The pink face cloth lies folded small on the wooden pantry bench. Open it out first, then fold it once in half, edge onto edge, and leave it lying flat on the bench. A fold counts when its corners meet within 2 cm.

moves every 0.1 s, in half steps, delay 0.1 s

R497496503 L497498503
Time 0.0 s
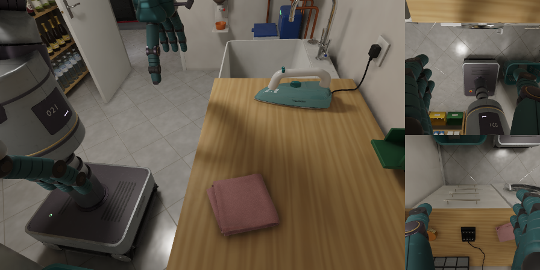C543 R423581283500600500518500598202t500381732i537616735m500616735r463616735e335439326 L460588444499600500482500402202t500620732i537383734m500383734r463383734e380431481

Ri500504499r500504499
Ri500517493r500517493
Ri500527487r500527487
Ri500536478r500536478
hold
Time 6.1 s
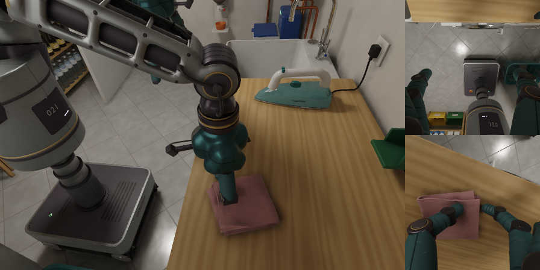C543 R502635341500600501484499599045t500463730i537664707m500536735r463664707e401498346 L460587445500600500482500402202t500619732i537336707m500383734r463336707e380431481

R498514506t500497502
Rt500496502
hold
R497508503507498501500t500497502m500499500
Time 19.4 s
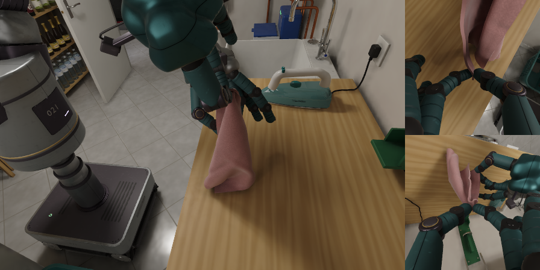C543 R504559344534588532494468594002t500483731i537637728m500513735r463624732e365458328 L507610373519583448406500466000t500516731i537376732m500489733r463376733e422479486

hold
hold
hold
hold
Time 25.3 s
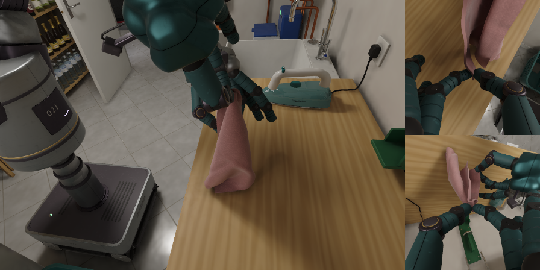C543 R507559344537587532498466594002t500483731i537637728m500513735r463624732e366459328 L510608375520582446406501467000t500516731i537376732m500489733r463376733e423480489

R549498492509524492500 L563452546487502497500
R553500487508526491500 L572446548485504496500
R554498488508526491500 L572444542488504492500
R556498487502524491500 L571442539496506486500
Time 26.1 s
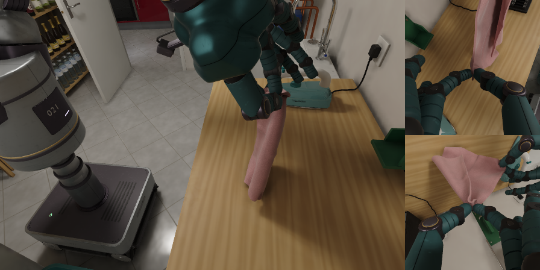C543 R531560338553582524525458587002t500483732i537637728m500513735r463624732e375465332 L539586389528577443405517475000t500516731i537376732m500489733r463376733e424485498

R553498490498522493500 L561440512515504476500
R548496493495518493500 L552448507519506474500
R541496492492516494500 L544454503522506474500
R538494493491514495500 L540456500525506474500
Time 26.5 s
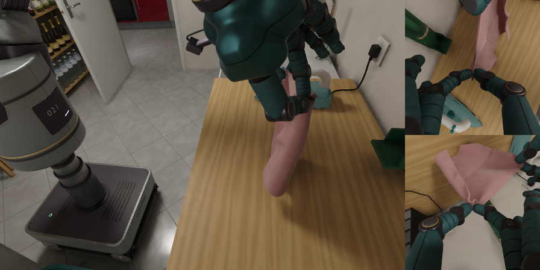C543 R541560335557580516535459584002t500483732i537637728m500513735r463624732e382468338 L551576390538578450407534484000t500516731i537376732m500488733r463376733e423482490

R536496494493514496500 L538456501526506472500
R538496493493514496500 L538456498526506472500m500539478
R539496494491514495500 L539458497526506472500
R538498495491514495500 L539458497526506472500
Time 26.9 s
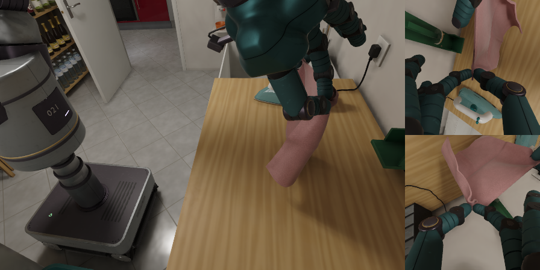C543 R550560333559580507542461582002t500483732i537637728m500513735r463624732e388471344 L560568391549578461414551496000t500515731i537376732m500488733r463376733e421478480

R538496495491514495500 L539460497525508474500
R535496496493512496500 L537460497523506475500
R532494496493512496500 L530464499521506478500
R518496497 L517476499513502485500
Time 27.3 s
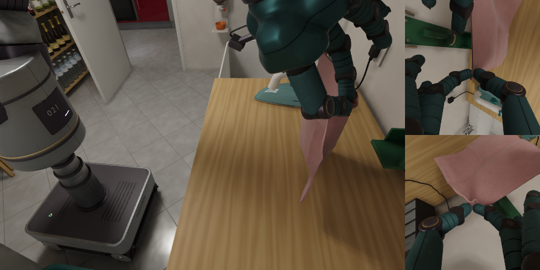C543 R557560331561579499548464580001t500483732i537637728m500513735r463624732e394476351 L568561390559575470423564510000t500515731i537376732m500488733r463376732e420478471

L506488502505500491500
R496494502 L497496503
hold
hold
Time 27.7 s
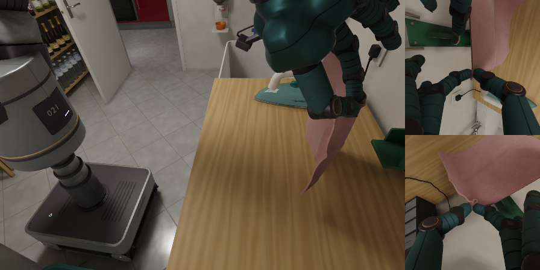C543 R558560331562579497549464580001t500483732i537637728m500513735r463624732e394476352 L569560390561574472426566511000t500515731i537376732m500488733r463376732e419477470

hold
R499498502 L497500503
R497498500 L497500503
hold
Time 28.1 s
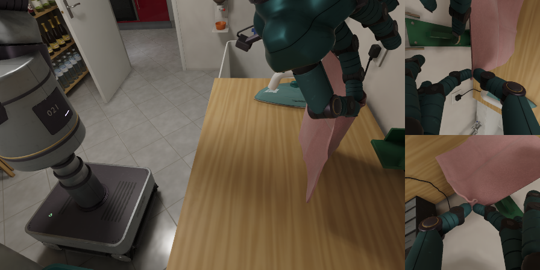C543 R559561331562579497549464580002t500483732i537637728m500513735r463624732e395477352 L569560390561574472426566511000t500515731i537376732m500488733r463376732e419477470

R496496502
hold
L496496505
hold
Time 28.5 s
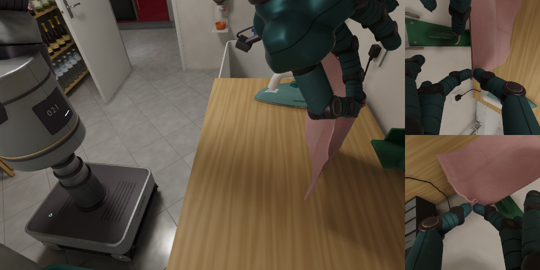C543 R559561331562579497549464580002t500483732i537637728m500513735r463624732e394476352 L569560390561574472426566511000t500515731i537376732m500488733r463376732e419477470

hold
hold
hold
hold
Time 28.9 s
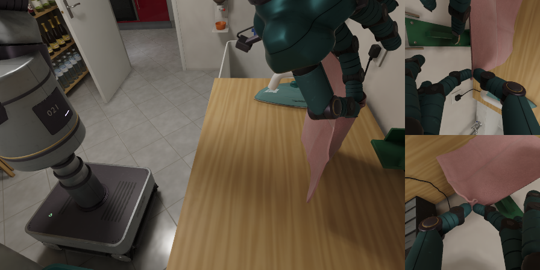C543 R559561331562579497549464580002t500483732i537637728m500513735r463624732e395477352 L569560390561574472426566511000t500515731i537376732m500488733r463376732e419477470

hold
hold
hold
hold
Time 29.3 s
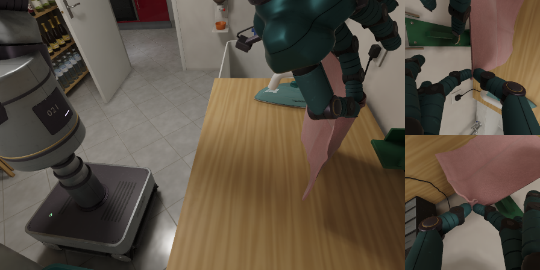C543 R559561331562579497549464580002t500483732i537637728m500513735r463624732e395477352 L569560390561574472426566511000t500515731i537376732m500488733r463376732e419477470

hold
hold
hold
hold
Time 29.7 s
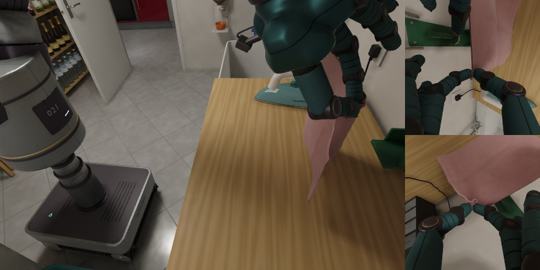C543 R559561331562579497549464580002t500483732i537637728m500513735r463624732e395477352 L569560390561574472426566511000t500515731i537376732m500488733r463376732e419477470

hold
hold
hold
hold
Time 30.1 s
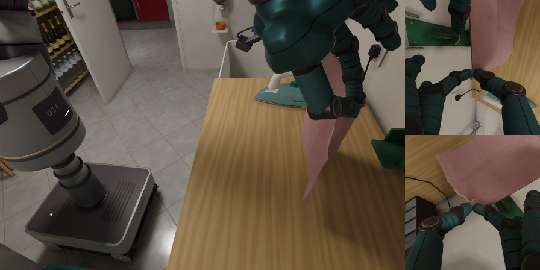C543 R559561331562579497549464580002t500483732i537637728m500513735r463624732e395477352 L569560390561574472426566511000t500515731i537376732m500488733r463376732e419477470

hold
hold
hold
hold
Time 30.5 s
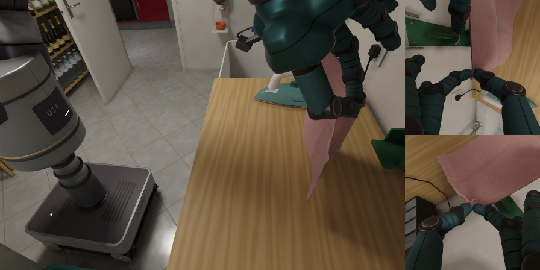C543 R559561331562579497549464580002t500483732i537637728m500513735r463624732e395477352 L569560390561574472426566511000t500515731i537376732m500488733r463376732e419477470

hold
hold
hold
hold
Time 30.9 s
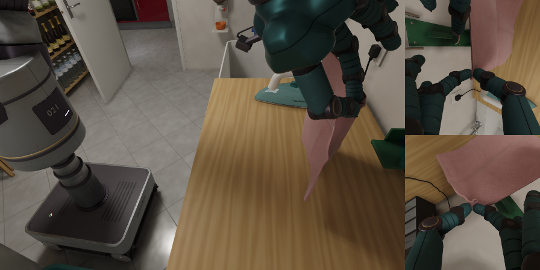C543 R559561331562579497549464580002t500483732i537637728m500513735r463624732e395477352 L569560390561574472426566511000t500515731i537376732m500488733r463376732e419477470

hold
hold
hold
hold
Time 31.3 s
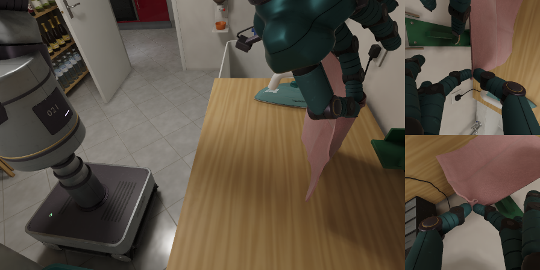C543 R559561331562579497549464580002t500483732i537637728m500513735r463624732e395477352 L569560390561574472426566511000t500515731i537376732m500488733r463376732e419477470

R495498503 L495498503
R488514505502502504500 L486514504503500505500
R478534508502502510500 L478534505504500511500
R468556510504500514500 L466556506506500518500
R460564510504500517500 L455566509508500522500
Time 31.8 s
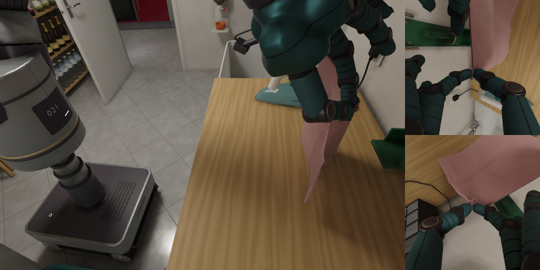C543 R556566332558581498551466579001t500483732i537637728m500513735r463624732e395478352 L566565390557577473422562512000t500515731i537376732m500488733r463376732e420480469

R444560513509506521500 L438558511508500522500
R430548517512512523500 L423548514507500519500e504504508
R426544516515518523500 L418544517506500518500e501496514
R430546514516522521500 L422546518504500517500
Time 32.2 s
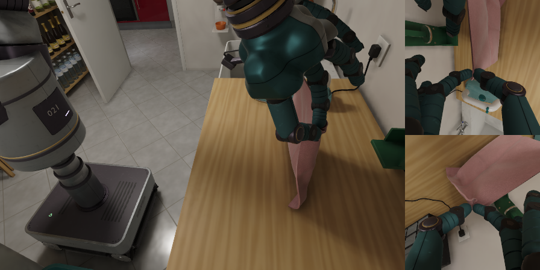C543 R544579334547588501559468574001t500483732i537637728m500513735r463624732e394477351 L554579392546586477415550515000t500515731i537376732m500488733r463376732e419477471

R440558512519524518500 L433556514504502514500
R447566510518526516500 L441566511504502511500
R447572507518528513500 L443572509502500510500
R444570510517530511500 L440570512501500508500
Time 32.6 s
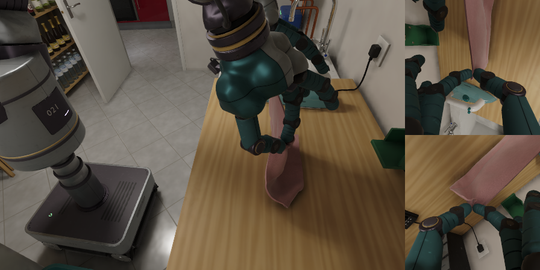C543 R533591336538593505575467558001t500483732i537637727m500513735r463624732e393476349 L540591395540589479411543516000t500515731i537376732m500488733r463376732e418474473

R441568511515530510500 L437568515502500507500
R440568512514532509500 L436566517502502507500
R437568510513532506500 L435568515501502508500
R436570511513532506500 L435570515501500508500
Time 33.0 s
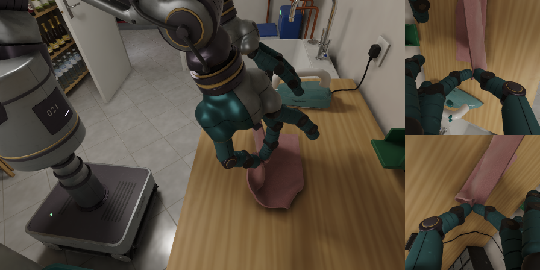C543 R521607338534594507587466535001t500483732i537637727m500513735r463624732e392474348 L528606397536591479410540517000t500515731i537376732m500488733r463376732e417472474

R434566510513532506500 L432568516502500510500
R434562510513530506500 L432562516504500508500
R437552510509526505500 L435552518502500507500
R438542508507524504500 L439544516500500506500
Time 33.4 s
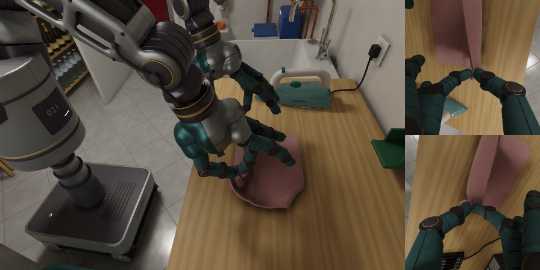C543 R508621341533594509593466512001t500483732i537637727m500513735r463624732e390472347 L515620399532593480408535517000t500515731i537376732m500488733r463376732e416471472

R443534509507522504500 L440536518500502506500
R441532508507520504500 L440532518
R440530506506520505500 L439530516502500504500e500502497
R440526506505520504500 L440528515503500505500e500502494
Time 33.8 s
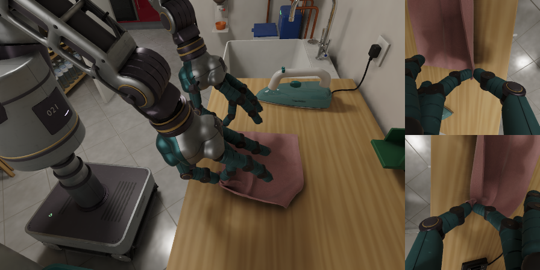C543 R497629343533594509594467496001t500483732i537637727m500512735r463624732e387469347 L503628401530593480407533517000t500515731i537376732m500489733r463376732e415469471

R445522506505518504500 L445524516
R452518504505516504500i500507495 L455518517502500504500t500474487i500499500m500538479r500499499
R470510501503510503500t500505498m500491496r500510495 L470510514t500482491i500489495m500529485r500489495
Rt500499499i500518487m500500498r500522488 L488502511t500495497i500478488m500509496r500478488
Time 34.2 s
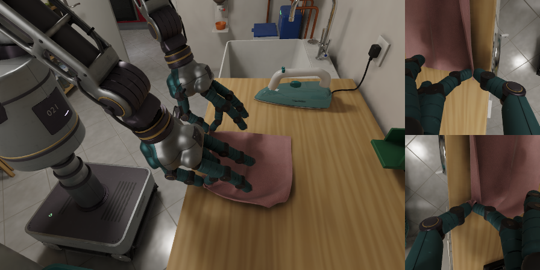C543 R486634345533594509594469484001t500483732i537637727m500512734r463624732e386466346 L492634403528594480407531517000t500515731i537375732m500488733r463376732e413467468

Rt500496500i500528479m500506500r500530482 Lt500505501i500471483m500495501r500471483
Rt500495500m500507500r500523485 Lt500506501i500474483m500492502r500475483
Rm500507501r500516488 Lt500506501i500481485m500492501r500481485
R499496502i500506494m500505501r500511491 Li500491492m500495501r500489491
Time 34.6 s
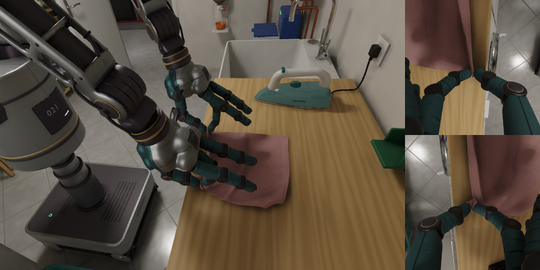C543 R486634344532594508594469483010t500479732i537659711m500518734r463655714e386466346 L492634404527594481406531517009t500520732i537342712m500483734r463344714e413467469

Ri500505496r500508494 Lt500501500i500494494m500499500
Rt500496500i500505495m500506500 Lt500503500m500498500
Rm500506500 L497496500t500503500i500495495m500497500
R497494503i500503497 L496494502i500496496m500498500
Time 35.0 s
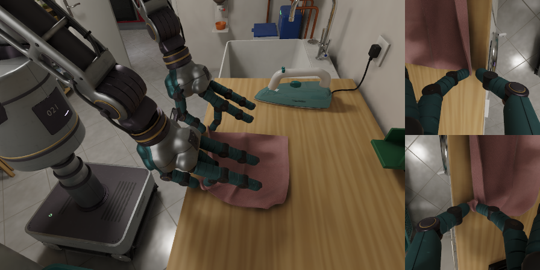C543 R486634344532594508594470483018t500477732i537662709m500523734r463665706e386467346 L492634404527594481406530517016t500523732i537341711m500479735r463335706e413467469

R495492503t500495500i500504496m500507500 L493492502t500506500i500496496m500494500
R489490504i500505495m500505500 L492492504t500502500m500498500
R486490504t500492500m500505500 L487492502t500507500i500496496m500493500
R485490506t500495500m500501500 L485490506t500502500i500496496m500498500
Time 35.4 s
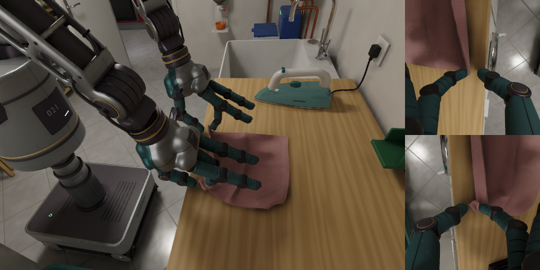C543 R485634344532594508594470483030t500472732i537661710m500530734r463665706e385465346 L491633404527594481406530517024t500527732i537342712m500475735r463336707e412466469

R485488506t500492500m500505500 L482488506t500507500i500496496m500493500
R485486506t500496500m500502500 L482488506t500502500i500496496m500498500
R482488506t500494500m500505500 L483488504t500507500i500492493m500493500
R485488506m500504500 L485488503t500507500i500491492m500493500
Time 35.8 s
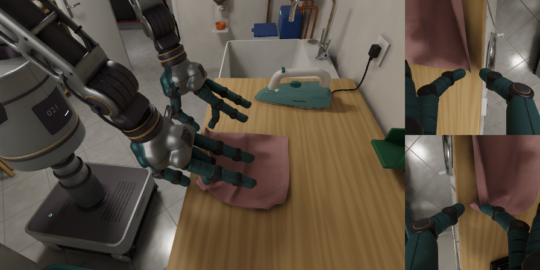C543 R482632345532594508594469483041t500464732i537661710m500533734r463665706e383463346 L488632404527594481406531517035t500532732i537345715m500470735r463336707e410463468

L489492504m500494500
Rt500498500 Li500494494
Li500494494
Li500494494
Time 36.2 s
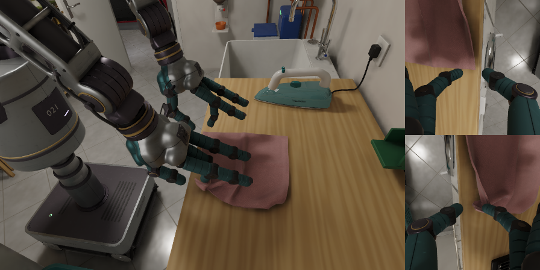C543 R480631345532594508594469483048t500461732i537661710m500537734r463665706e382462347 L486631405527594481406531517048t500539732i537341711m500463735r463336707e409462468

hold
R496496502
R496494502
L497494500
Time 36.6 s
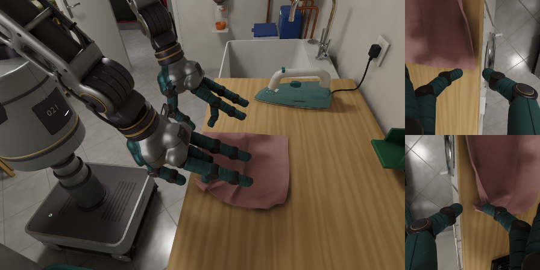C543 R480631345532594508594470483048t500460732i537661710m500537734r463665706e382462346 L486631405527594481406530517048t500539732i537341711m500463735r463336707e409462468

hold
R497496503
hold
hold
R499472502500500506500 L502474501500500506500
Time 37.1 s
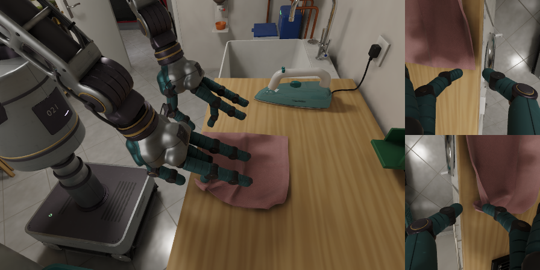C543 R480631345532594508594470483048t500460732i537661710m500537734r463665706e382462346 L486631404527594481406530517048t500539732i537341711m500463735r463336707e409462468

R504448501502500513500 L507450501502500513500
R529436496503500518500 L536436501503500518500
R554446488503500521500e543534533 L561446496503500521500
R578466482503500521500 L589468491503500521500
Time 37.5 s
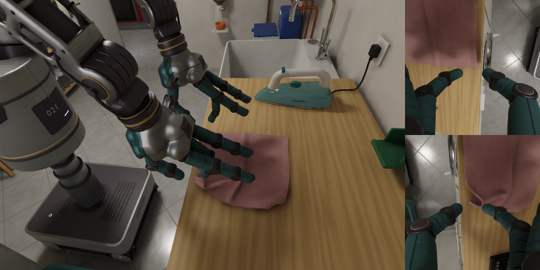C543 R483622345524597510596478483049t500460732i537661710m500537734r463664707e384461351 L490622404519597483404522518048t500539732i537341711m500463735r463336707e414466478

R589484481503500518500 L601486486503500518500
R584492482501500514500 L597494488501500514500
R573492485501500511500 L583494489499498510500
R563490488501500508500 L573492494501498508500
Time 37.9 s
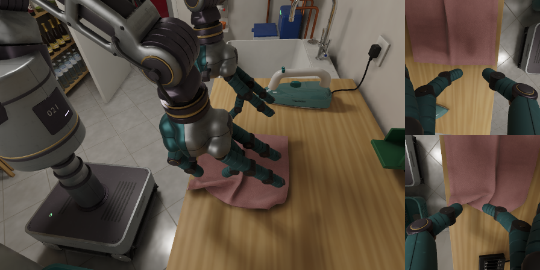C543 R499620341510599512598492483049t500460732i537661710m500537734r463664707e397479354 L509619401505599486402508519048t500539732i537341711m500463735r463336707e424486474

R556490490500502506500 L563492493500498506500
R550494487500502503500 L556494492500500506500
R539496491500500503500 L544498495500500503500
R521498497 L523498498
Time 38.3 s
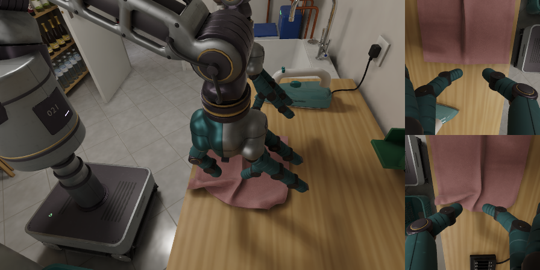C543 R510618338504599514598499482049t500460732i537661710m500537734r463664707e405497356 L521618399497599486402500519048t500539732i537341711m500463735r463336707e428506465

hold
R496494502
hold
hold
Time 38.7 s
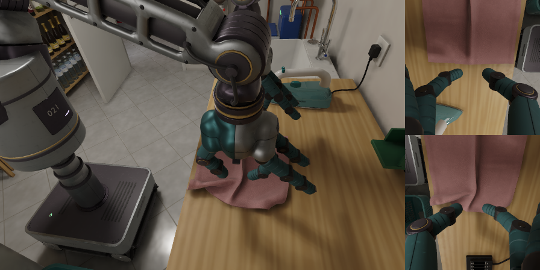C543 R512618338503599514598499482049t500460732i537661710m500537734r463664707e405498356 L523618399498599486402501518048t500539732i537341711m500463735r463336707e428506464

hold
R500500503 L500500503
L497498503
R497498503
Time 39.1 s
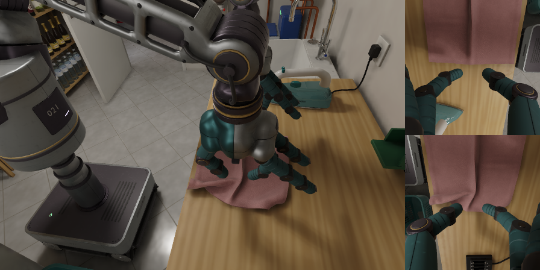C543 R513619338504599514598499482049t500460732i537661710m500537734r463664707e405499356 L524618399498599486402501518048t500539732i537341711m500463735r463336707e428506464

hold
hold
R475498502 L486502498
R448500503500500503500 L474506494497500500500
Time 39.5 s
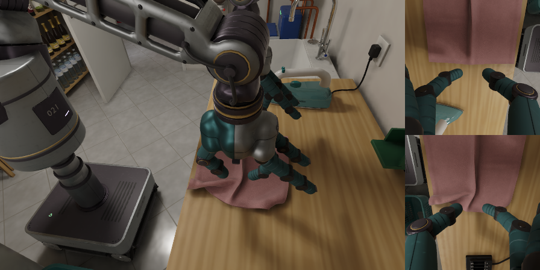C543 R512619338504599513598499482049t500460732i537661710m500537734r463664707e405497356 L523618399499599486402501518048t500539732i537341711m500463735r463336707e428505464

R419500502 L461510490494500500500
R407500505500500503500 L457508489
R400500504500500506500 L452514488494500500500
R402504504 L452514486493500502500e502492523
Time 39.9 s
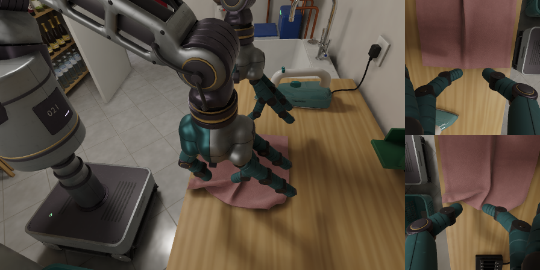C543 R496621338503599513598499482049t500460732i537661710m500537734r463664707e397479353 L516621397498599484402501518048t500539732i537341711m500463735r463336707e427498468

R407508502502500507500 L455518488493500502500
R412514504501500508500 L458522491493500502500
R428526505 L461532496
R447538507500500506500 L469538500
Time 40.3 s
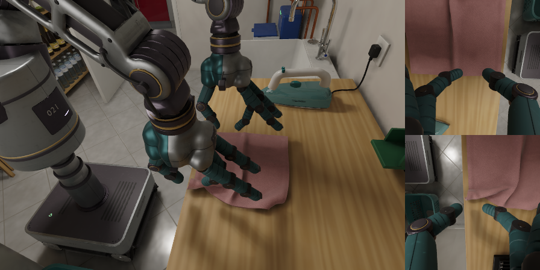C543 R478623339501599514598502482049t500460732i537661710m500537734r463664707e390470351 L507627394498598480402501518048t500539732i537341711m500463735r463336707e427495473

R467542514 L476540503
R482536527 L482538503
R495520540 L489524504
R502504547 L495512503
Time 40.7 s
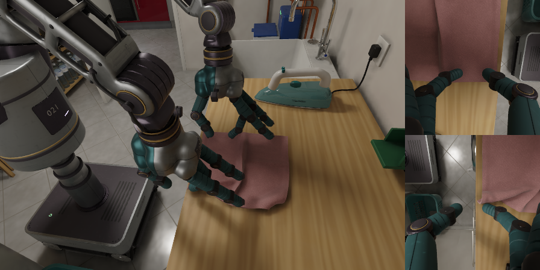C543 R472632342499599514598504482049t500460732i537661710m500537734r463664707e391471351 L503635393497598480402501518048t500539732i537341711m500463735r463336707e428497473

R505498546 L498502506
R505504538 L496504505
R504512529 L497504503
R502514520 Lt500501500
